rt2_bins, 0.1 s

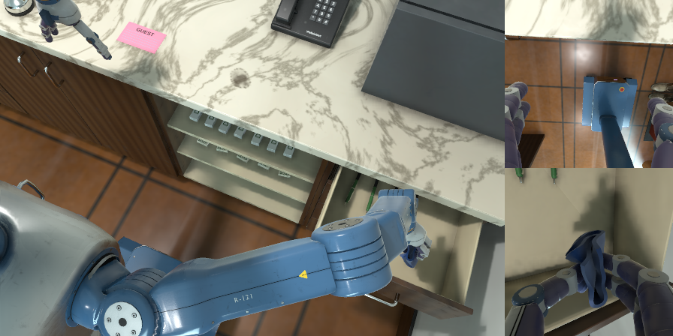R 473 -673 163, -2 -43 -90, 0 -90 43, 7, tips 0 -9 145, 12 15 147, -12 15 147. L 547 225 421, 0 0 -100, 0 -100 0, 126, tips 0 75 145, 12 -74 147, -12 -74 147. Camera 108 -401 1208, 36 15 -92, 40 -92 0

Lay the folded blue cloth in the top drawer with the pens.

0 128 127 114 128 128 128 254 128 128 128 128 128 128 128 128 128 128 128 128 128 128 128 0 128 128 128 128 128 128 128 128 128
